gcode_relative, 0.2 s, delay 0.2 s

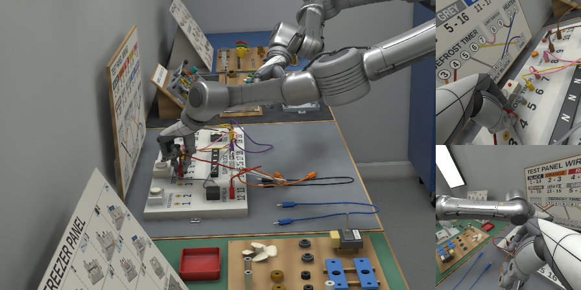R 567 53 199, -30 65 -70, 91 41 0, 12, tips 16 31 122, 18 71 124, 7 47 80, -11 44 71. L 822 71 52, -1 -2 -100, -86 51 0, 0, tips 17 -40 134, 17 -61 136, 7 -49 68, -11 -47 60. Base. Camera 664 1783 734, 3 -94 -34, -100 -2 -5

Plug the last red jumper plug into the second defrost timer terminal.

T1 G91 G1 X0.4 Y-0.1 Z-0.2 A0.0 B0.0 C0.0 S12.8
T2 G91 G1 X0.4 Y0.1 Z-0.3
